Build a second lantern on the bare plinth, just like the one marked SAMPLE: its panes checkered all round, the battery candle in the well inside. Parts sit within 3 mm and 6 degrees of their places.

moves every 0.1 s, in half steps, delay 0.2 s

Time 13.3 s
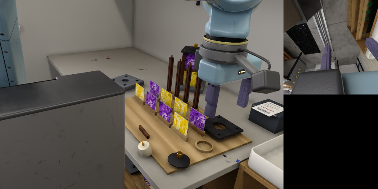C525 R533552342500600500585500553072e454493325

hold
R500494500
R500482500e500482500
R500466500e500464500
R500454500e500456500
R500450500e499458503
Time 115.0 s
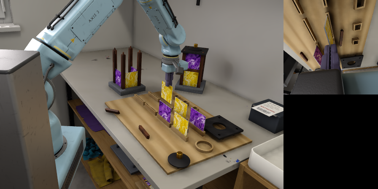C525 R530595486500600500588500547001e485493437

R449450543502534501500
R449456543502534501500
R448456545502536501500
R449458543502536501500
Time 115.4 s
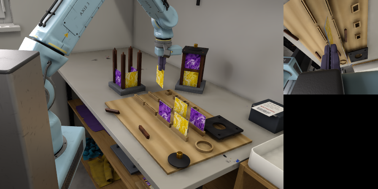C525 R520582494500600502597500525001e475488439

R447456542502534501500
R447456542502534501500
R447456542502534501500
R449458541502534501500
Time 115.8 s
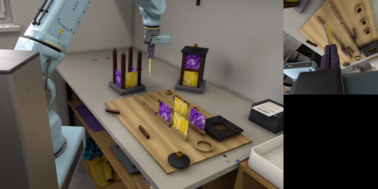C525 R508572503500600503600500498001e465485442

R449456543503536499500
R448456545503536499500
R449456543503534499500
R451460542502534501500
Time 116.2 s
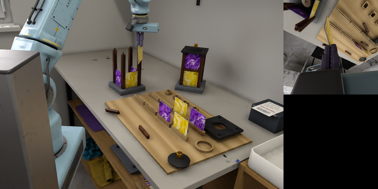C525 R497562513502600505596500470001e457484444

R450462544502534501500
R454468550503536499500
R460478557501534498500
R464490563501534498500
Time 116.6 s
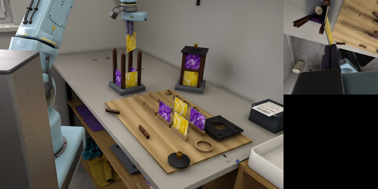C525 R486554523503600505584500446001e450485448

R470500570503534499500
R476506570503534499500
R480512572503534499500
R483518558503528499500
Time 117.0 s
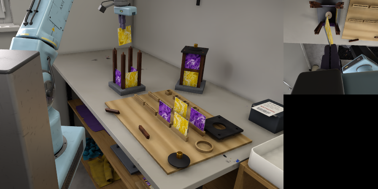C525 R478552537506600505567500426001e446494460

R489522535501516498500
R496520514500506500500
R498514504
R500508500
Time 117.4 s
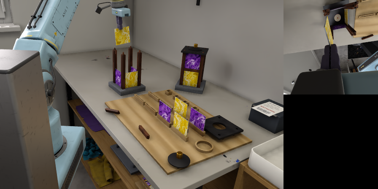C525 R475556547508600504553499415001e445502468

hold
hold
hold
R500502500
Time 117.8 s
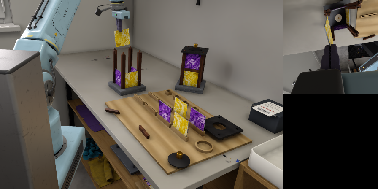C525 R475557547508600504553499415001e445502468

R501506503501500503500
R501510503
R502512501
R500510500
R500510500
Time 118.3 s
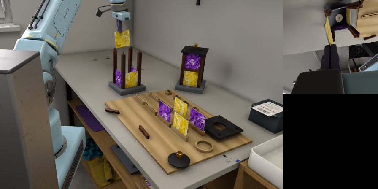C525 R475559548507600505553500415001e446502468

R500510500
R498508499
R498506499
R498504499
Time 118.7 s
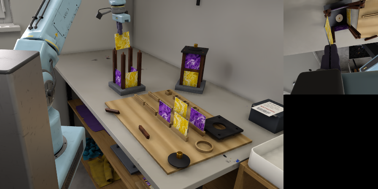C525 R475561548507600505553500415001e445503468

R498506499
R500508500
R500508500
hold
